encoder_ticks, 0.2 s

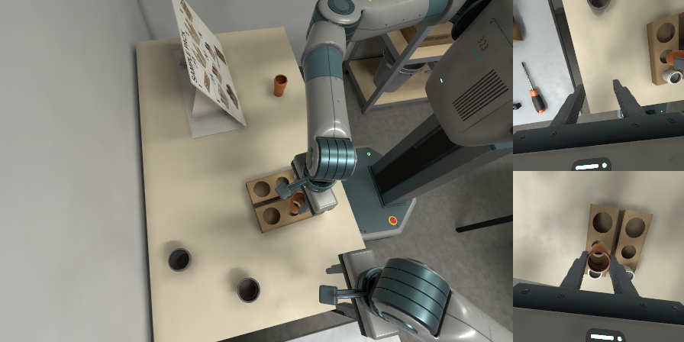R joints 92 -10 -91 69 -87 90 -110, 583 197 128, 0 0 -100, 17 -99 0, 44. L joints 91 64 -81 106 -87 100 -136, 556 415 177, 0 0 -100, 3 -100 0, 61. Torso joints 656. Camera 765 365 779, -12 -38 -92, -99 15 6
3100,1930,1017,2833,1054,3070,793,44,3087,2779,1126,3257,1062,3182,504,61,656

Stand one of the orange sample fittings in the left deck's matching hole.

3081,1930,1003,2836,1039,3054,795,34,3087,2779,1126,3257,1062,3182,504,61,656
